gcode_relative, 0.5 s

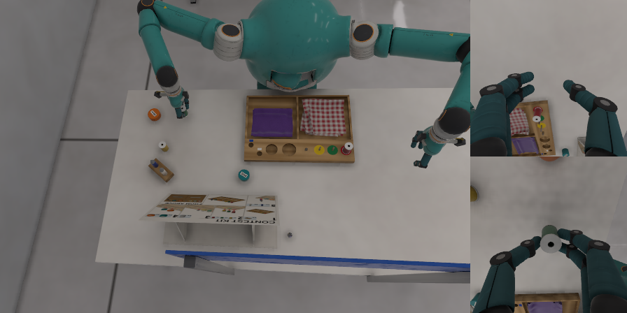R 249 -433 65, 0 0 -100, -100 0 0, 20, tips 0 -18 145, 12 21 146, -12 17 146. L 469 401 165, 1 1 -100, 99 -17 0, 46, tips 0 32 145, 12 -31 147, -12 -31 147. Base. Camera 884 -85 1216, -35 -10 -93, -5 99 -9

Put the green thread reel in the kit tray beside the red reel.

T1 G91 G1 X42.7 Y67.5 Z58.7 A0.0 B0.0 C0.0 S4.8
T1 M100 (thumb) 0.0 3.6 -0.9
T1 M100 (index) 0.0 -3.0 -0.9
T1 M100 (middle) 0.0 -3.3 -1.2
T2 G91 G1 X0.0 Y0.0 Z0.0 A0.0 B0.0 C0.0 S45.9
